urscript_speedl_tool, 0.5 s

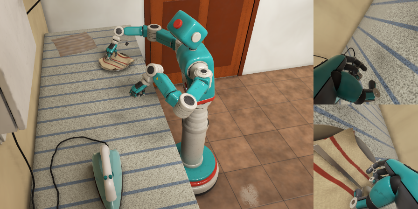R -254 966 1495, 1 100 0, -63 1 -78, 20, tips 10 10 72, 10 52 73, 4 29 49, -6 27 43, -14 25 40. L -84 882 1046, 0 100 0, 97 0 23, 12, tips 11 -16 72, 11 -46 73, 4 -28 49, -6 -26 43, -14 -26 39. Camera 994, 0 66 75, 100 -1 0

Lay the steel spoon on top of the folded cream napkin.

speedl(in_tool([0.070, -0.035, -0.104, 0.00, 0.00, 0.00]), a=5) # right
rq_move(127) # right
set_thumb([0.000, -0.012, 0.000]) # right
set_index([0.000, 0.013, 0.000]) # right
set_middle([0.000, 0.000, 0.000]) # right
set_ring([0.000, 0.000, 0.000]) # right
set_little([0.000, 0.000, 0.000]) # right
speedl(in_tool([0.000, 0.000, 0.000, 0.00, 0.00, 0.00]), a=5) # left
rq_move(208) # left
set_thumb([0.000, 0.000, 0.000]) # left
set_index([0.000, 0.000, 0.000]) # left
set_middle([0.000, 0.000, 0.000]) # left
set_ring([0.000, 0.000, 0.000]) # left
set_little([0.000, 0.000, 0.000]) # left
